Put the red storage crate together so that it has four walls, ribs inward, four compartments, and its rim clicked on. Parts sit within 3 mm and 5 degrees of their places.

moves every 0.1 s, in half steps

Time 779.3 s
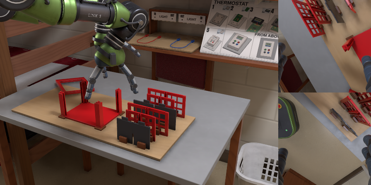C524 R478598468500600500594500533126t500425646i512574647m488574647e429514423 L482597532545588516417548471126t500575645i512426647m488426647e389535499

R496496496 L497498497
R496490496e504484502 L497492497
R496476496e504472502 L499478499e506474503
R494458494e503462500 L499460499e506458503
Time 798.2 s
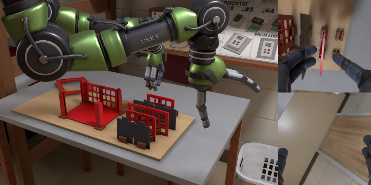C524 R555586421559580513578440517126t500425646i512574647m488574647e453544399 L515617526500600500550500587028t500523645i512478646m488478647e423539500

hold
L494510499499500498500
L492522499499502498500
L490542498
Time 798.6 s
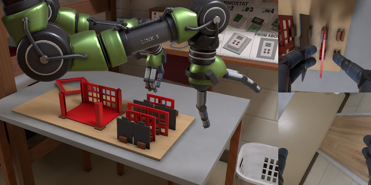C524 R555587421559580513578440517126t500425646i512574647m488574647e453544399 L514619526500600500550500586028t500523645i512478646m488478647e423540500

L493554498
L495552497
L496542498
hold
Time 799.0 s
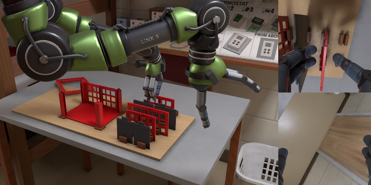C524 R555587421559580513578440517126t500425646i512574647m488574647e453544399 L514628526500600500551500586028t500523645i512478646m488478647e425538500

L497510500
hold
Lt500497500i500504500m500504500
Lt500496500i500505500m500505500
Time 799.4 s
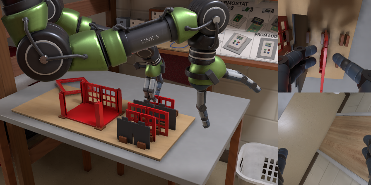C524 R555586421559580513578440517126t500425646i512574647m488574647e453544399 L514628526500600500551500586025t500522645i512480646m488479647e426538501

hold
Lt500496500i500505500m500505500
Lt500496500i500505500m500505500
Lt500496500i500505500m500505500
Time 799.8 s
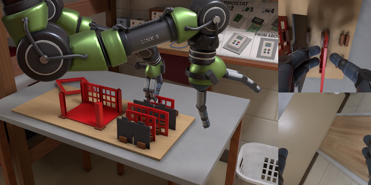C524 R555587421559580513578440517126t500425646i512574647m488574647e453544399 L514628526500600500551500586015t500517645i512485647m488485647e426538501

Lt500496500i500505500m500505500
Lt500496500i500505500m500505500
Lt500496500i500505500m500505500
Lt500496500i500505500m500505500
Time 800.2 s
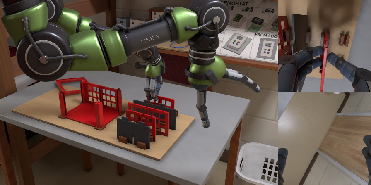C524 R555587421559580513578440517126t500425646i512574647m488574647e453544399 L514628526500600500551500586005t500512645i512491647m488491647e426538501

Lt500496500i500505500m500505500
Lt500501500i500501500m500501500
Lt500491495i500507496m500507496
Lt500481489i500514492m500514492
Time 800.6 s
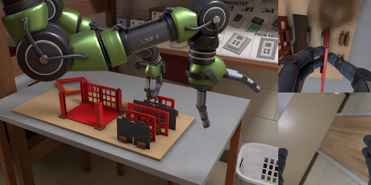C524 R555587421559580513578440517126t500425646i512574647m488574647e453544399 L514628526500600500551500586001t500511645i512493646m488493646e426538501

L497496500t500474485i500519489m500519489
L497484500t500476486
L497466500i500518491
L496434501t500478488
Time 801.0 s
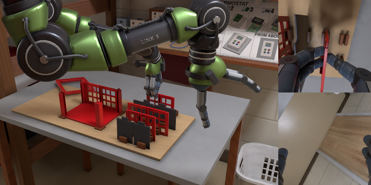C524 R555587421559580513578440517126t500425646i512574647m488574647e453544399 L514625525500600500551500586000t500509643i512493645m488493646e424539500

L496404501
L494384502
L493382501
L494402499
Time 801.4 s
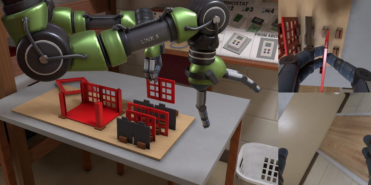C524 R555587421559580513578440517126t500425646i512574647m488574647e453544399 L513607526501600500550500586000t500509643i512493646m488493646e419541500

L494428499
L496460501
hold
hold
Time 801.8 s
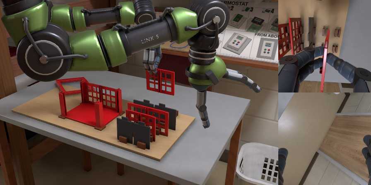C524 R555587421559580513578440517126t500425646i512574647m488574647e453544399 L513601526500600500551500586000t500509643i512493646m488493646e418542500

hold
L496484498500488500500
L493472498500474500500
L486466499497452503500
L479468500491430505500
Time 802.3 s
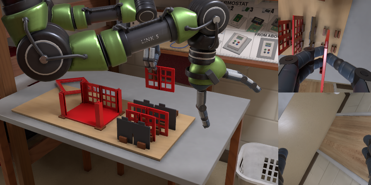C524 R555586421559580513578440517126t500425646i512574647m488574647e453544399 L512597526500600499539501592000t500509643i512493646m488493646e419541499

L473474502484412506500
L469482503477400504500
L466490503467394499500
L463494502461390494500i500519490
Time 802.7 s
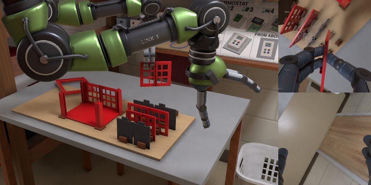C524 R555587421559580513578440517126t500425646i512574647m488574647e453544399 L508594525503599487487513598000t500509643i512493646m488493646e423539501

L460498505452390486500
L459500503448390478500
L457500502450390469500
L456500498458386465500
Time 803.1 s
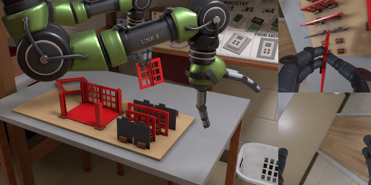C524 R555587421559580513578440517126t500425646i512574647m488574647e453544399 L502594525529591470436542565000t500509643i512493646m488493646e415542505

L454500494470380468500
L454500492482372476500
L455500490491368489500
L455500490494366499500
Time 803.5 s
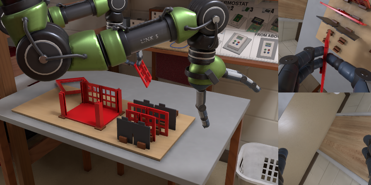C524 R555586421559580513578440517126t500425646i512574647m488574647e453544399 L496594524558581492419559504000t500509643i512493646m488493646e396547500

L458498491494364505500
L460498492491364508500
L459498495485364510500
L458500496477366514500
